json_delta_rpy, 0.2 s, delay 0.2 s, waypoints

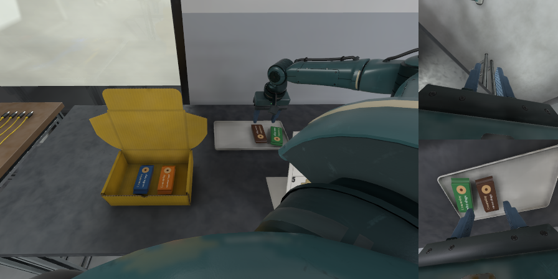R 380 -575 109, 11 -9 -99, 63 77 0, 60. L 360 301 185, 0 0 -100, 0 100 0, 30. Base. Head -40 46. Camera 90 -51 571, 53 -45 -72, -65 -76 0

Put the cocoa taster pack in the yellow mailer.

{"right": {"position": {"x": 5.3, "y": -4.5, "z": -84.5}, "rotation": {"roll": -0.3, "pitch": -0.4, "yaw": 1.5}}, "left": {"position": {"x": 0.6, "y": -0.2, "z": -0.4}, "rotation": {"roll": 0.3, "pitch": -0.5, "yaw": 0.0}}, "base": {"forward": 0.0, "left": 0.3, "turn_left": 0.0}, "head": {"pan": 0.1, "tilt": 0.0}}
